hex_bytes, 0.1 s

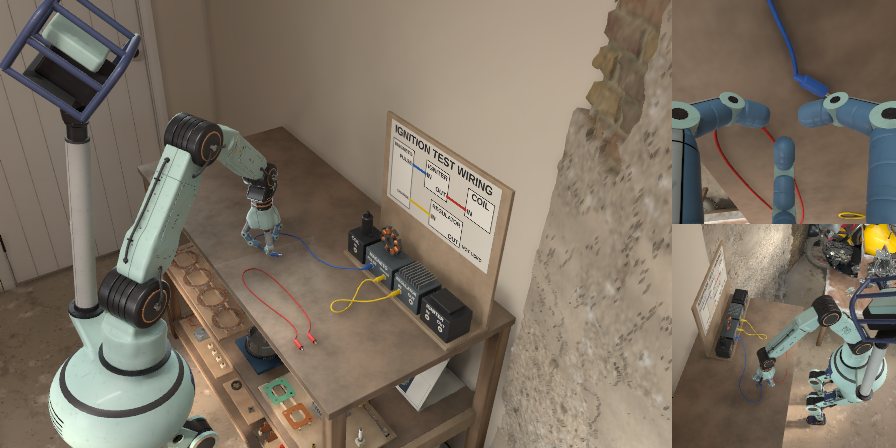R -195 1209 1549, 0 100 -1, 99 0 -17, 26, tips 0 -21 133, 18 10 133, -18 11 132. Base. Camera 1258, 1 59 81, 100 -1 0

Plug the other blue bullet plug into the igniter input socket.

8007F8801800800800D18800800800800800800800800800800800800
